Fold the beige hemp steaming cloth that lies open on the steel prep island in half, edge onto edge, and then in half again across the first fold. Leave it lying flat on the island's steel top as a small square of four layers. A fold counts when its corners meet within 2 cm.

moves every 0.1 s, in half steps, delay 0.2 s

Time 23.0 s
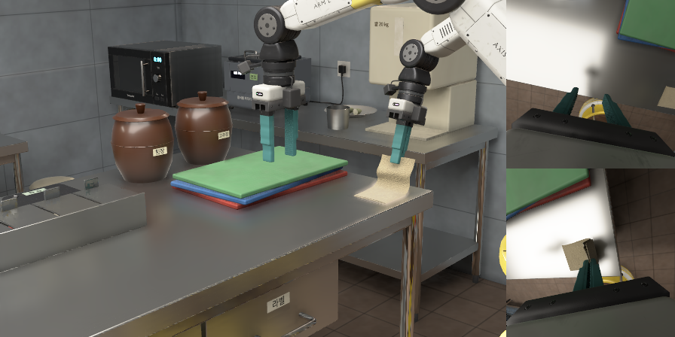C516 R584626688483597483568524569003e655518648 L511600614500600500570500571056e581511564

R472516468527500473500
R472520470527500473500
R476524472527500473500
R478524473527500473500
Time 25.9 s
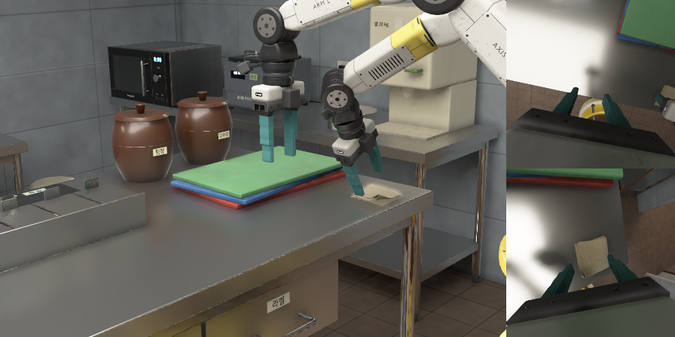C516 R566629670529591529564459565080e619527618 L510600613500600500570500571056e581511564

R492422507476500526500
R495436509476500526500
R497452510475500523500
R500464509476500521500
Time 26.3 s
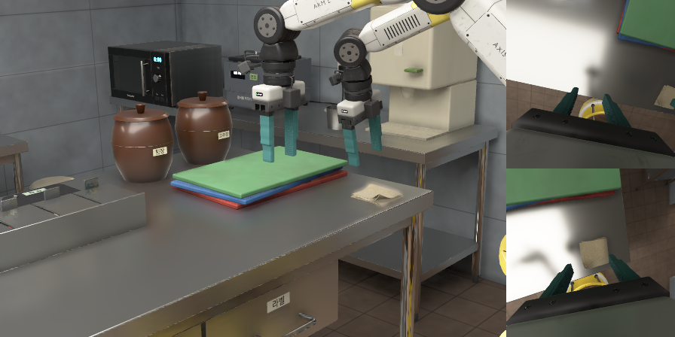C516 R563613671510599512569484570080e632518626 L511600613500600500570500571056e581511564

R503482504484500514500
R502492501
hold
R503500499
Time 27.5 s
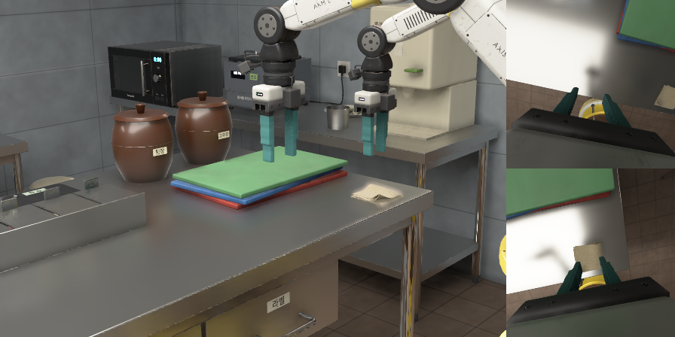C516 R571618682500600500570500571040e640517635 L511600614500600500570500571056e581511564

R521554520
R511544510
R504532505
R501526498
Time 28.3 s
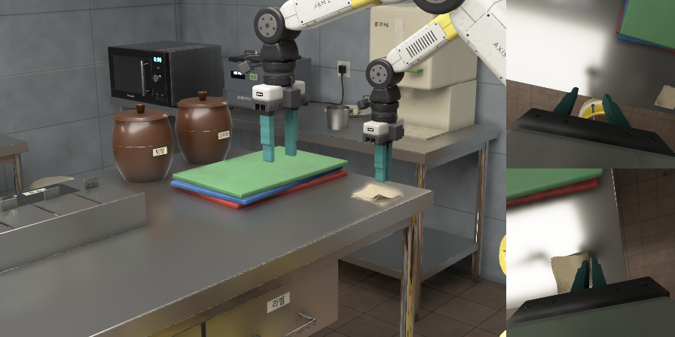C516 R577637687500600500570500571009e639524643 L511600614500600500570500571056e581511564

R489516486
R492514489
R495510493
R500508496
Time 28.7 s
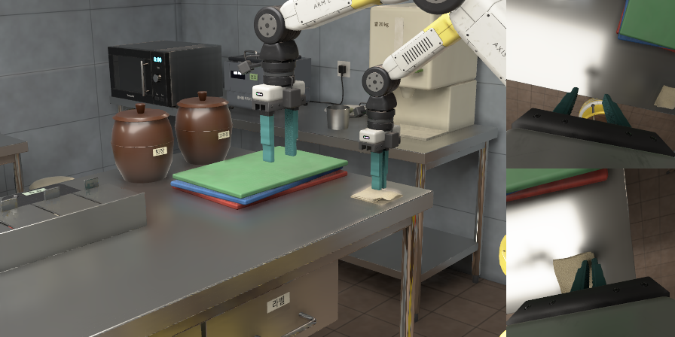C516 R574641685500600500570500571008e636526642 L511600614500600500570500571056e581511564

R502508496
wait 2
R504494497
R505482496
R503468490
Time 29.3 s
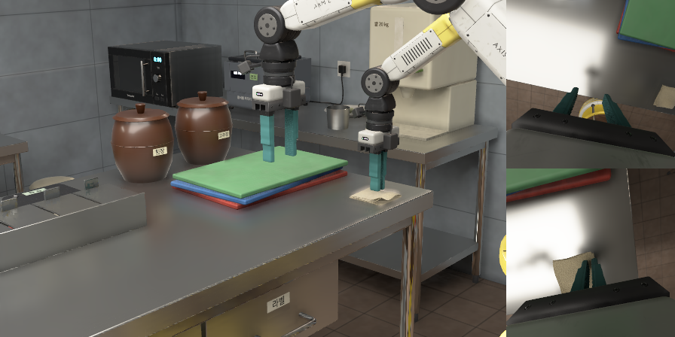C516 R573641684500600500570500571008e636526642 L511600614500600500570500571056e581512564

R499456479
R497456453
R495466430
R494478428
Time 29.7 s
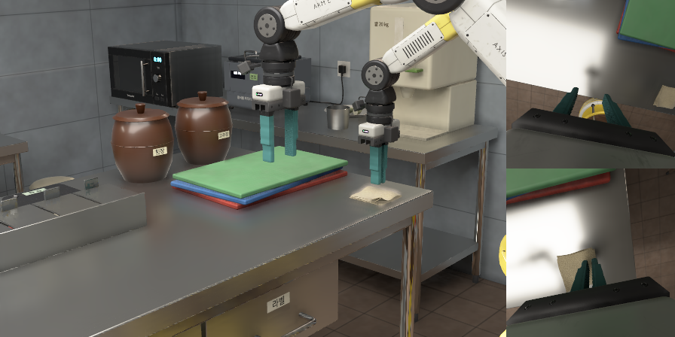C516 R573634681500600500570500571009e638521638 L511600614500600500570500571056e581511564

R494490436
R496496451
R499498466
R500498482
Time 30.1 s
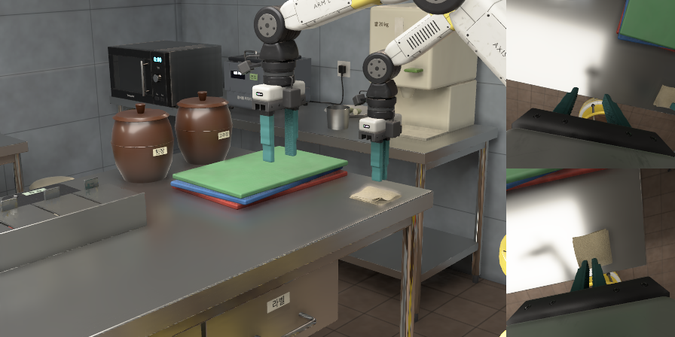C516 R571630666500600500570500571009e638515631 L511600614500600500570500571056e581511564

hold
hold
R503500499
R504502497
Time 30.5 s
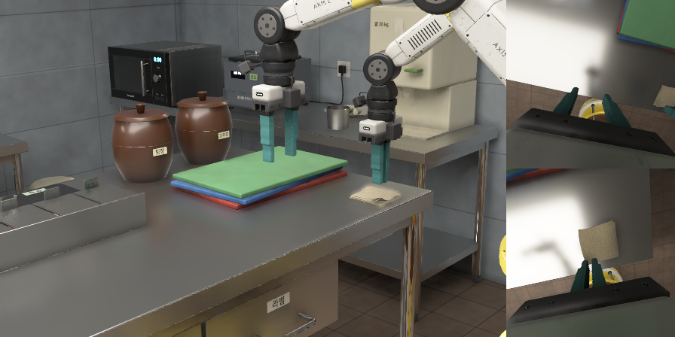C516 R571630663500600500570500571009e638515630 L511600614500600500570500571056e581511564

R504520497
R504538497
R505540496
R504530493
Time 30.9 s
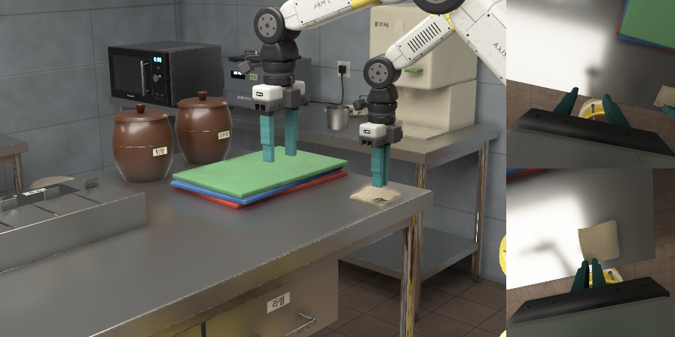C516 R571633663500600500570500571009e638515630 L511600614500600500570500571056e581511564

R504522493
R503518495
R502512496
R502508496
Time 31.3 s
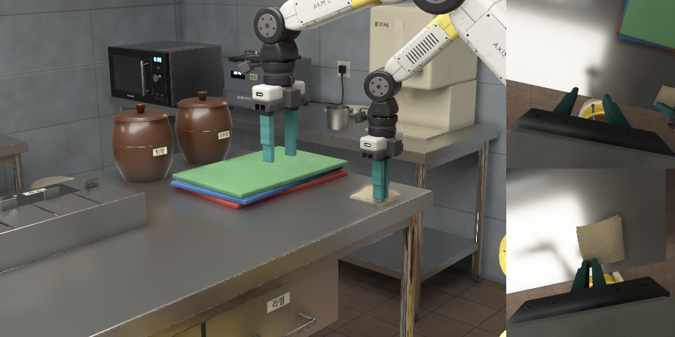C516 R572640662500600500570500571009e635518631 L511600614500600500570500571056e581511564

R503504499500500500497
hold
hold
hold
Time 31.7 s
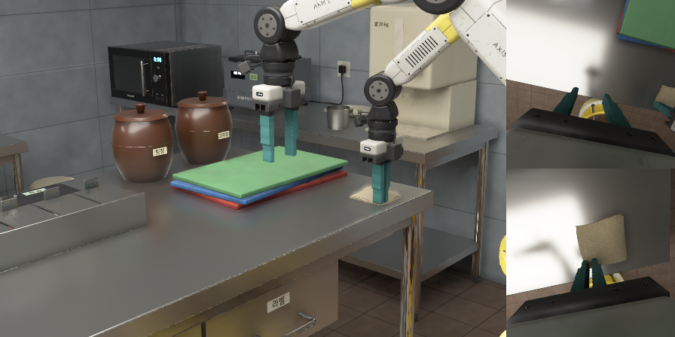C516 R572641661500600500570500571009e634519631 L511600614500600500570500571056e581511564

R503500499500500500508
hold
hold
hold
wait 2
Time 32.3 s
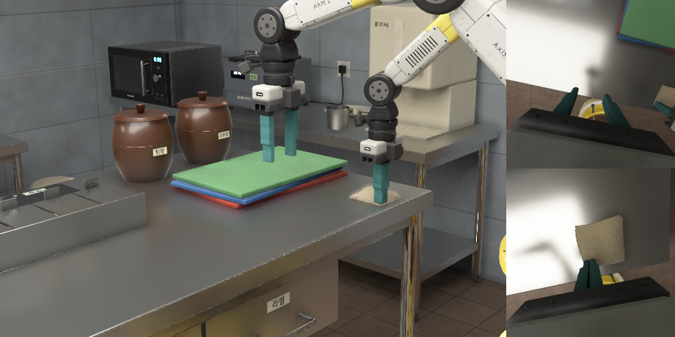C516 R572641661500600500570500571009e634519631 L511600614500600500570500571056e581511564

R503500499500500500497
hold
R503492499
R503478499499500502509
R501466498
R501460498500500500540
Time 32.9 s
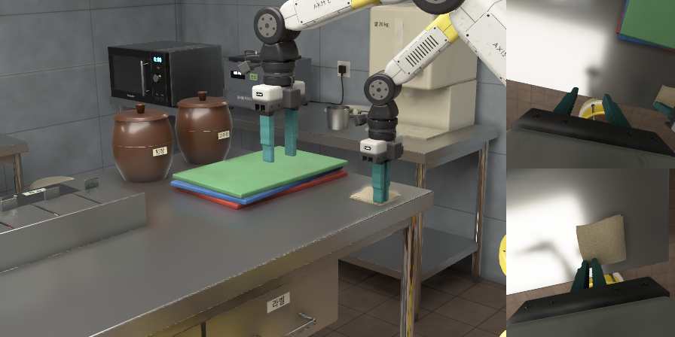C516 R572640661500600500570500571001e635518631 L511600614500600500570500571056e581511564

R496448495500500500540
R493434492500500500534
R487428486
R480428481
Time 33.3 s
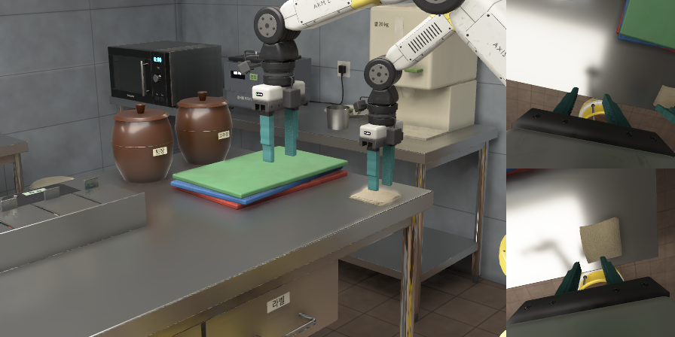C516 R570628660500600500570500571060e639513628 L511600614500600500570500571056e581511564

R477440479
R477452479
R480466481
R484476483
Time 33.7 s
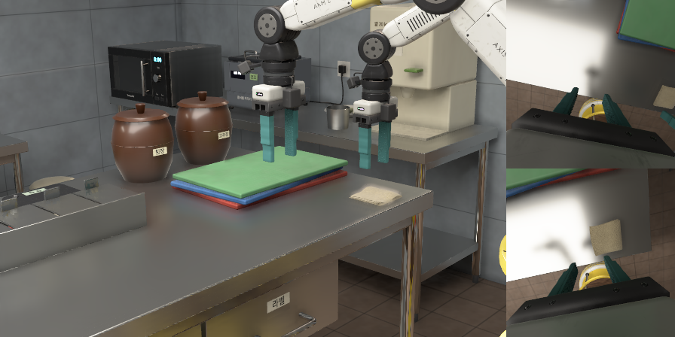C516 R565615656500600500570500571060e640511624 L511600614500600500570500571056e581511564

R491488491
R499496497
hold
hold
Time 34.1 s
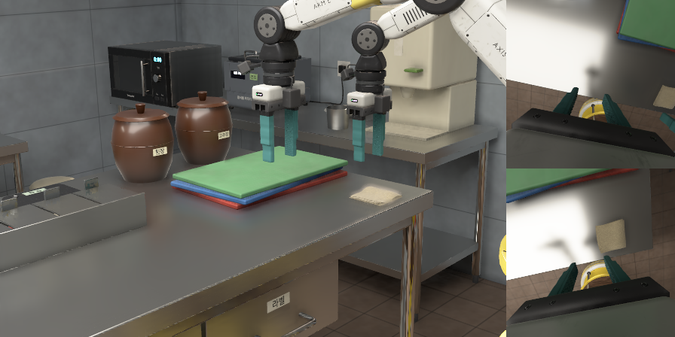C516 R563612654500600500570500571060e639511623 L511600614500600500570500571056e581511564

R503498499
hold
hold
hold
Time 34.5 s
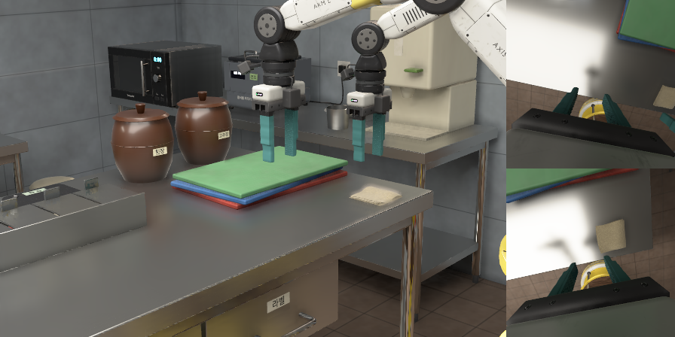C516 R563612654500600500570500571060e639511623 L511600614500600500570500571056e581511564

hold
hold
hold
hold
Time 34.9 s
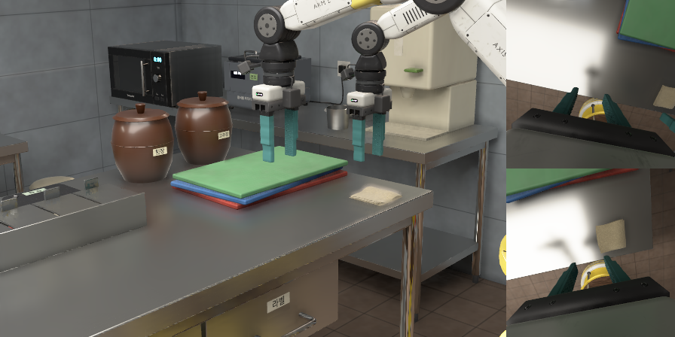C516 R563612654500600500570500571060e639511623 L511600614500600500570500571056e581511564

done
